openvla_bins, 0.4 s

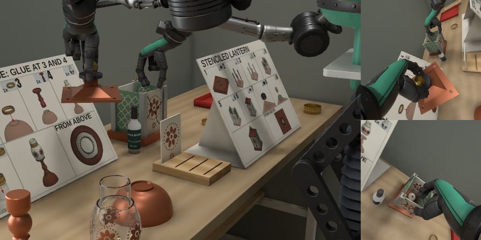R -78 -105 1514, -2 95 30, -85 -17 50, 31, tips 15 24 124, 24 69 125, 7 70 125, -9 40 66, -22 39 59. L -202 -104 1209, -2 95 30, 13 30 -94, 43, tips 15 -16 124, 24 -75 126, 6 -74 125, -10 -43 56, -22 -42 51. Camera 525, 2 -95 -30

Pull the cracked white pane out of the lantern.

129 142 132 128 128 128 31 129 135 126 128 126 127 128 125 127 128 129 127 129 129 127 128 128 128 128 128 128 76 128 128 128 128 128 128 128 128 128 128 128 128 128 128 128
